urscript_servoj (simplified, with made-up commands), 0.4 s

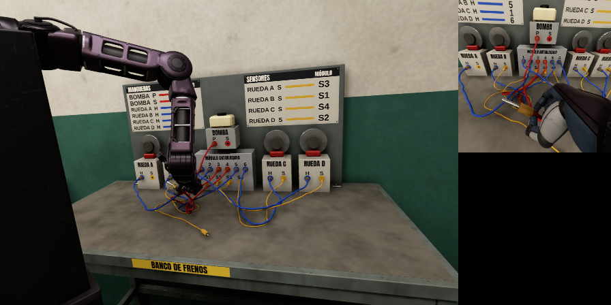R joints 113 112 133 95 -70 -77 -132, -9 -441 120, 59 16 -80, 22 -98 -4, 0, tips 14 30 89, 16 45 91, 5 38 53, -8 36 47, -18 35 43. Torso joints 937. Base. Camera -701 -34 423, 72 -66 -22, -68 -73 -7
servoj([1.9783, 1.9616, 2.3275, 1.6495, -1.2180, -1.3394, -2.2972])
rq_move(255)
set_thumb([0.014, 0.030, 0.089])
set_index([0.016, 0.045, 0.091])
set_middle([0.005, 0.038, 0.053])
set_ring([-0.008, 0.036, 0.047])
set_little([-0.018, 0.035, 0.043])
set_torso([0.937])
set_base([0.000, 0.000, 0.0000])

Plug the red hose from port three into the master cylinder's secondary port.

servoj([1.9755, 1.9597, 2.3310, 1.6517, -1.1990, -1.3419, -2.2874])
set_thumb([0.016, 0.043, 0.082])
set_index([0.019, 0.033, 0.083])
